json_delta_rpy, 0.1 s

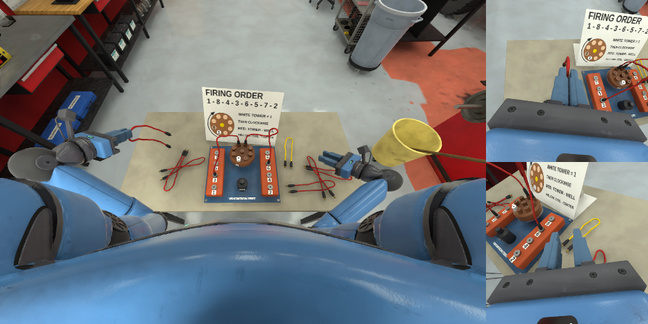R 432 -348 221, 66 61 -44, 68 -73 0, 23. L 425 393 391, 80 -23 -56, -28 -96 0, 6. Base. Head 0 63. Camera 93 0 832, 45 0 -89, 0 -100 0

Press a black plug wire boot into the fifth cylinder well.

{"left": {"grip": 0.05}}
